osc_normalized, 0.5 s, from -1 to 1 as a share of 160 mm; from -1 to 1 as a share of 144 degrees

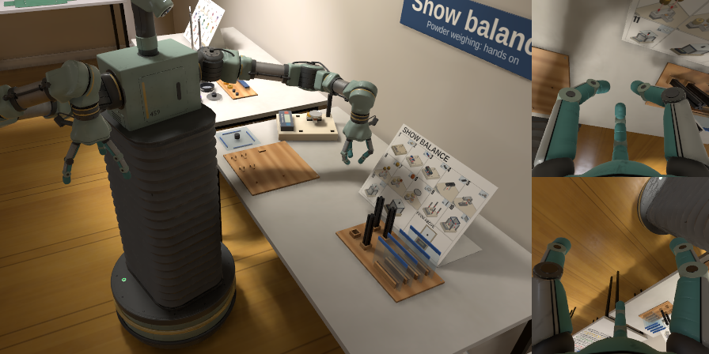R 339 -328 368, 0 0 -100, 0 100 0, 142, tips 0 -82 147, 71 41 147, -71 41 147. L 526 470 172, 0 0 -100, 86 50 0, 36, tips 0 26 147, 22 -13 147, -22 -13 146. Base. Camera 1345 -639 1029, -62 54 -58, 64 76 2

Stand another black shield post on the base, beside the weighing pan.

[0.001, -0.006, -0.002, 0.000, 0.000, 0.000, -1.00, 0.000, 0.000, 0.000, 0.000, 0.000, 0.000, 0.000, 0.000, 0.000, 0.002, -0.002, 0.001, 0.000, 0.000, 0.000, 0.50, 0.000, 0.000, 0.000, 0.000, 0.000, 0.000, 0.000, 0.000, 0.000, 0.683, -0.277, 0.000]
